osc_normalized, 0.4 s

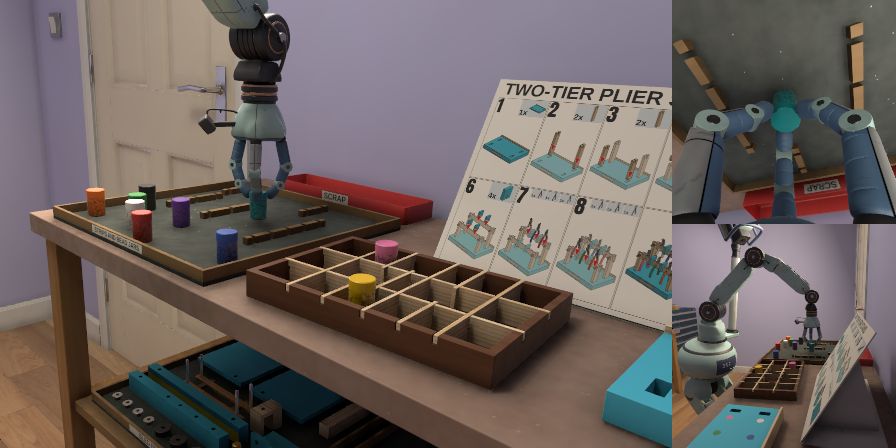R 465 223 64, 0 0 -100, 50 87 0, 25, tips 0 -20 146, 19 10 146, -17 10 146. Base. Camera 84 -712 280, 48 84 -26, 87 -49 4

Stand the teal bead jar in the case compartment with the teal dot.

[0.016, -0.072, 0.254, 0.000, 0.000, 0.000, 0.86, 0.000, 0.000, 0.000, 0.000, 0.000, 0.000, 0.000, 0.000, 0.000, 0.000, 0.000, 0.000]
